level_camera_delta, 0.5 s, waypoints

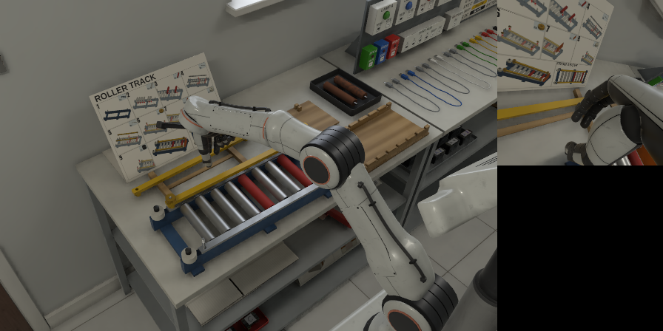R -119 990 1062, 3 100 -2, 16 1 99, 37, tips 22 37 176, 34 95 178, 9 96 178, -14 57 94, -31 55 84. Base. Camera 1106, 0 70 72, 100 0 0

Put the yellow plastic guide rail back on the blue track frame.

R450536553501427504501t500499500i500500500r500500500l501500500 B500500500
